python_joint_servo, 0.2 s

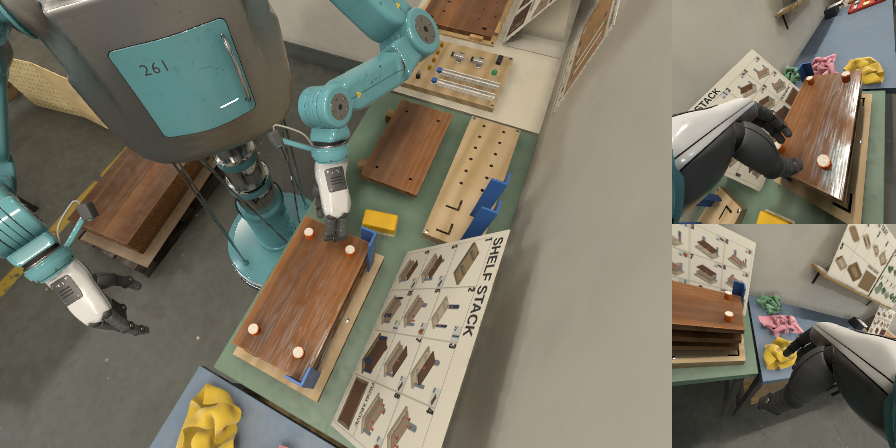R joints 11 41 -16 122 36 -72 36, 437 -230 221, 2 25 -97, 100 5 3, 50, tips 15 2 124, 15 91 126, 6 43 74. L joints 32 44 -51 127 23 -77 68, 413 139 211, 0 -23 -97, -100 0 0, 36, tips 15 -21 125, 24 -72 125, 6 -72 126. Torso joints 442. Base. Camera 715 79 808, -44 12 -89, 38 92 -6
right.servo_j([0.198, 0.711, -0.274, 2.138, 0.626, -1.263, 0.627])
right.gripper.move(0.050)
right.move_thumb(0.015, 0.002, 0.124)
right.move_index(0.015, 0.091, 0.126)
right.move_middle(0.006, 0.043, 0.074)
left.servo_j([0.552, 0.760, -0.895, 2.214, 0.409, -1.343, 1.178])
left.gripper.move(0.036)
left.move_thumb(0.015, -0.021, 0.125)
left.move_index(0.024, -0.072, 0.125)
left.move_middle(0.006, -0.072, 0.126)
torso.move(0.442)
base.move(0.000, 0.000, 0.000)

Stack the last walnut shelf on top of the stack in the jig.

right.servo_j([0.199, 0.710, -0.275, 2.138, 0.625, -1.264, 0.628])
right.gripper.move(0.049)
right.move_thumb(0.016, 0.002, 0.124)
right.move_index(0.016, 0.091, 0.125)
left.servo_j([0.549, 0.773, -0.882, 2.213, 0.427, -1.323, 1.176])
left.move_middle(0.006, -0.073, 0.126)
